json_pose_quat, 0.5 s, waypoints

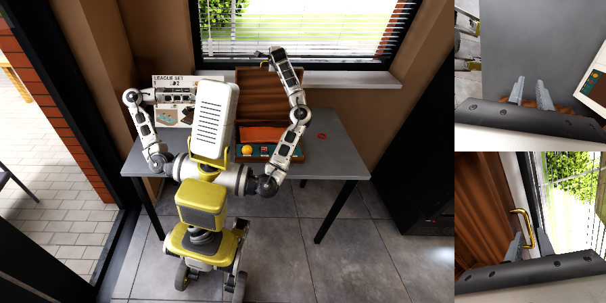R 668 -123 383, 86 22 -45, 44 11 89, 30. L 323 129 132, 0 0 -100, 97 25 0, 24. Base. Camera -515 -230 860, 69 20 -69, 28 -96 -1
{"right": {"position": [0.668, -0.123, 0.383], "rotation": [0.320, 0.523, 0.673, 0.413], "gripper": 0.030}, "left": {"position": [0.323, 0.129, 0.132], "rotation": [0.000, 0.613, 0.790, -0.001], "gripper": 0.024}, "base": [0.000, 0.000, 0.000]}

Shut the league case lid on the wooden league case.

{"right": {"position": [0.687, -0.119, 0.373], "rotation": [0.322, 0.523, 0.673, 0.414]}}
